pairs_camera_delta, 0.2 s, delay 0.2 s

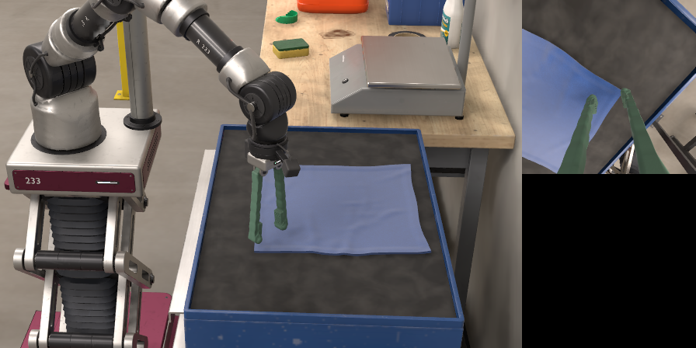R 13 98 1587, 1 87 50, -73 35 -59, 47. Camera 1889, 0 -86 -51

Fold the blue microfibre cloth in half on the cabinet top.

position x=+0 y=+5 z=+5
